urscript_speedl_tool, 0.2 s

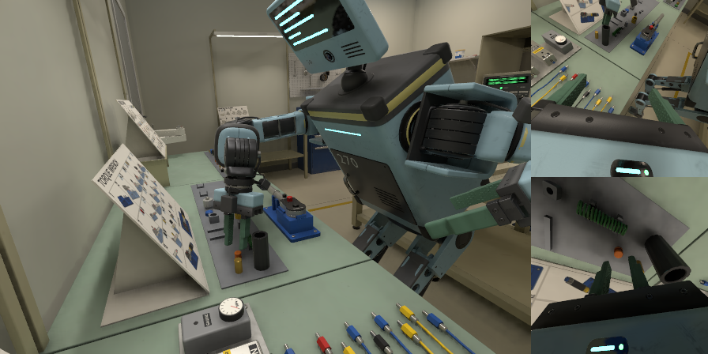R -88 323 566, -12 97 -19, 86 0 -51, 32. L 254 173 352, -57 58 59, 72 0 69, 110. Base. Camera 368, -2 28 96, 100 6 0

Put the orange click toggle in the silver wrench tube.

speedl(in_tool([0.006, 0.004, 0.040, 0.00, 0.00, 0.00]), a=5) # right
rq_move(198) # right
speedl(in_tool([0.000, 0.000, 0.000, 0.00, 0.00, 0.00]), a=5) # left
rq_move(0) # left
set_base([0.000, 0.000, 0.00])
